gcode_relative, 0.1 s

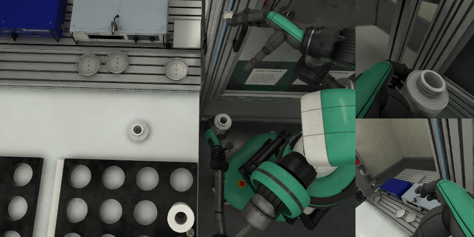R 446 121 1453, 41 73 -55, 90 -42 11, 96, tips 15 -12 123, 21 106 124, 4 106 125, -13 107 122, -28 104 102. L 391 93 709, 11 -82 -56, -99 -13 0, 74, tips 15 -4 125, 20 -94 126, 3 -92 125, -13 -87 122, -27 -89 109. Camera 299 455 2061, 18 -17 -97, -68 -73 0

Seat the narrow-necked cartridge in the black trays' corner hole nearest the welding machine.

T1 G91 G1 X-0.1 Y0.0 Z0.0
T2 G91 G1 X0.2 Y0.6 Z-0.1 A0.0 B0.0 C0.0 S58.7
